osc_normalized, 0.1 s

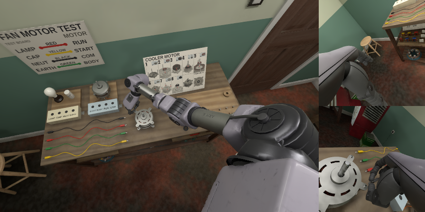R 530 -273 100, 0 0 -100, 17 99 0, 0, tips 16 35 108, 21 54 110, 5 45 65, -12 42 58, -28 39 53. L 265 414 198, 0 0 -100, -99 -14 0, 96, tips 15 12 123, 26 -105 124, 5 -106 125, -16 -106 122, -40 -102 103. Base. Head -57 65. Camera 193 -51 953, 23 -35 -91, -84 -54 0

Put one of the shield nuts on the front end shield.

[0.000, 0.000, 0.000, 0.000, 0.000, 0.000, 1.00, 0.000, 0.000, 0.000, 0.000, 0.000, 0.000, 0.000, -0.001, 0.013, -0.001, -0.001, 0.013, 0.000, 0.001, 0.010, 0.000, 0.000, 0.000, 0.000, 0.000, 0.000, -1.00, 0.000, 0.000, 0.000, 0.000, 0.000, 0.000, 0.000, 0.000, 0.000, 0.000, 0.000, 0.000, 0.000, 0.000, 0.000, 0.000, 0.000, 0.000, 0.000, 0.000]
